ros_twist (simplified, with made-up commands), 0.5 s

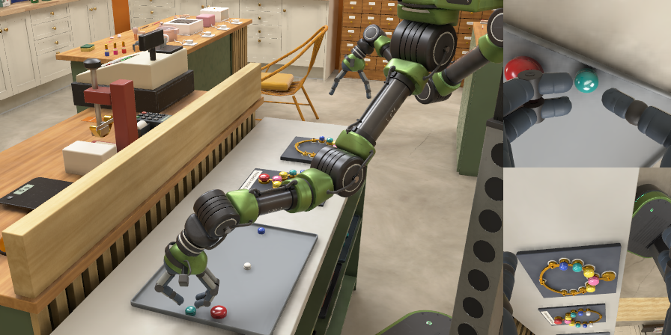R 700 -230 992, -14 22 -97, -84 -54 0, 126, tips 0 -75 146, 12 74 147, -12 74 147. L 133 887 851, -2 -2 -100, 65 76 -3, 24, tips 0 21 130, 12 -20 131, -12 -20 131. Base. Camera -712 1380 1608, 72 -57 -41, -62 -79 0

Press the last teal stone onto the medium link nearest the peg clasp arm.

right_twist: {linear: {x: 0.000, y: 0.000, z: 0.000}, angular: {x: 0.00, y: 0.00, z: 0.00}}
right_gripper: {position: 0.126}
right_thumb: {thumb_x: 0.000, thumb_y: 0.000, thumb_z: 0.000}
right_index: {index_x: 0.000, index_y: 0.000, index_z: 0.000}
right_middle: {middle_x: 0.000, middle_y: 0.000, middle_z: 0.000}
left_twist: {linear: {x: 0.001, y: -0.002, z: -0.023}, angular: {x: 0.00, y: 0.00, z: 0.00}}
left_gripper: {position: 0.023}
left_thumb: {thumb_x: 0.000, thumb_y: 0.000, thumb_z: 0.000}
left_index: {index_x: 0.000, index_y: 0.000, index_z: 0.000}
left_middle: {middle_x: 0.000, middle_y: 0.000, middle_z: 0.000}
cmd_vel: {linear: {x: 0.000, y: 0.000}, angular: {z: 0.000}}
